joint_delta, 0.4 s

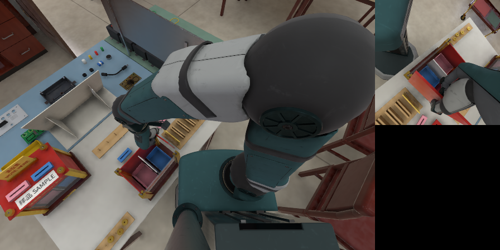R joints -66 8 130 42 -81, 221 290 1130, 51 -32 -80, -67 43 -60, 0, tips 11 42 122, 19 37 68, 5 39 64. Torso joints 788. Base. Head 0 66. Camera 0 173 1717, 41 0 -91, 0 -100 0

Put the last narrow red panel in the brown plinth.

R496510495503515500t499514495i500498499m500498499
